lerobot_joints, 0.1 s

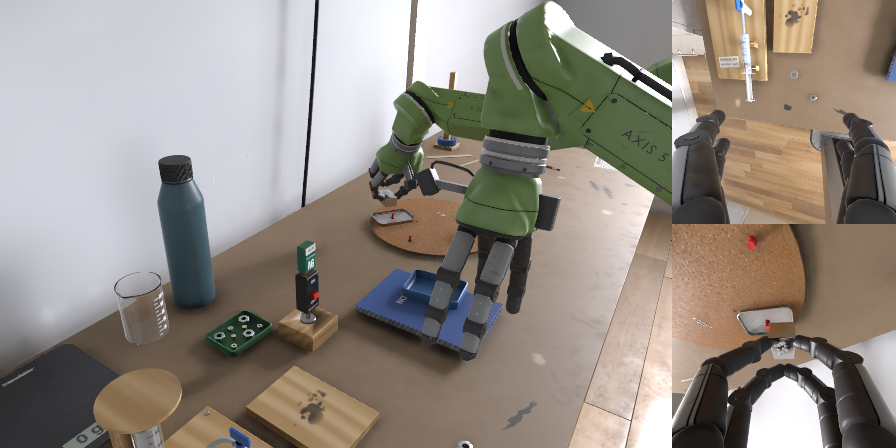R joints -6 33 10 48 132 83 118, 723 -225 102, 41 -34 -85, 66 75 2, 21, tips 18 -20 146, 18 18 146, -18 5 145, -18 -5 145. L joints 3 -58 89 86 98 155 -166, 343 273 225, 0 26 -97, 0 -97 -26, 126, tips 18 74 147, 18 -74 147, -18 -74 147, -18 74 147. Torso joints 731. Camera 221 701 540, 51 -73 -45, -82 -57 0
{"right_j1.pos": -6.2, "right_j2.pos": 33.4, "right_j3.pos": 10.3, "right_j4.pos": 48.3, "right_j5.pos": 132.1, "right_j6.pos": 83.0, "right_j7.pos": 118.0, "right_grip.pos": 17, "right_thumb_x.pos": 18.4, "right_thumb_y.pos": -19.7, "right_thumb_z.pos": 145.8, "right_index_x.pos": 18.4, "right_index_y.pos": 17.5, "right_index_z.pos": 146.1, "right_middle_x.pos": -18.4, "right_middle_y.pos": 4.7, "right_middle_z.pos": 145.0, "right_ring_x.pos": -18.4, "right_ring_y.pos": -4.7, "right_ring_z.pos": 145.0, "left_j1.pos": 2.5, "left_j2.pos": -58.5, "left_j3.pos": 88.9, "left_j4.pos": 86.4, "left_j5.pos": 97.8, "left_j6.pos": 154.7, "left_j7.pos": -165.6, "left_grip.pos": 100, "left_thumb_x.pos": 18.4, "left_thumb_y.pos": 74.0, "left_thumb_z.pos": 146.6, "left_index_x.pos": 18.4, "left_index_y.pos": -74.1, "left_index_z.pos": 146.5, "left_middle_x.pos": -18.4, "left_middle_y.pos": -74.1, "left_middle_z.pos": 146.5, "left_ring_x.pos": -18.4, "left_ring_y.pos": 74.1, "left_ring_z.pos": 146.5, "t1.pos": 731.5}

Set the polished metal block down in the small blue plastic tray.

{"right_j1.pos": -11.6, "right_j2.pos": 27.1, "right_j3.pos": 14.6, "right_j4.pos": 54.8, "right_j5.pos": 123.9, "right_j6.pos": 94.1, "right_j7.pos": 124.1, "right_grip.pos": 5, "right_thumb_x.pos": 18.4, "right_thumb_y.pos": 7.7, "right_thumb_z.pos": 132.1, "right_index_x.pos": 18.4, "right_index_y.pos": -20.6, "right_index_z.pos": 124.1, "right_middle_x.pos": -18.4, "right_middle_y.pos": -28.7, "right_middle_z.pos": 121.2, "right_ring_x.pos": -18.4, "right_ring_y.pos": 28.7, "right_ring_z.pos": 121.2, "left_j1.pos": 2.5, "left_j2.pos": -58.4, "left_j3.pos": 88.8, "left_j4.pos": 86.4, "left_j5.pos": 97.8, "left_j6.pos": 154.7, "left_j7.pos": -165.6, "left_grip.pos": 100, "left_thumb_x.pos": 18.4, "left_thumb_y.pos": 74.0, "left_thumb_z.pos": 146.6, "left_index_x.pos": 18.4, "left_index_y.pos": -74.1, "left_index_z.pos": 146.5, "left_middle_x.pos": -18.4, "left_middle_y.pos": -74.1, "left_middle_z.pos": 146.5, "left_ring_x.pos": -18.4, "left_ring_y.pos": 74.1, "left_ring_z.pos": 146.5, "t1.pos": 731.5}
